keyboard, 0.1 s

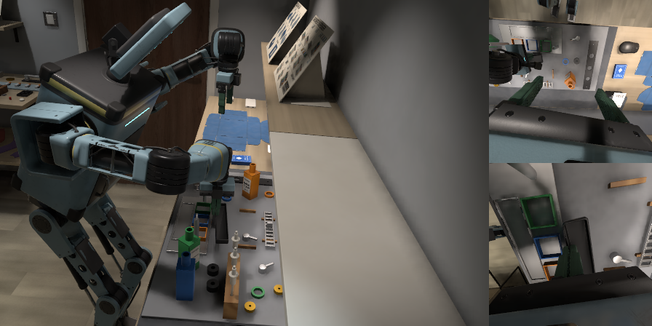R -34 758 1075, 0 100 0, 100 0 8, 2. L -27 454 1276, 1 100 0, 20 0 98, 100. Base. Camera 831, 4 47 88, 100 -8 0

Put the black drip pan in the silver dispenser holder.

R> a18 r2 w11 x2 L> d5 f20 s11 x11
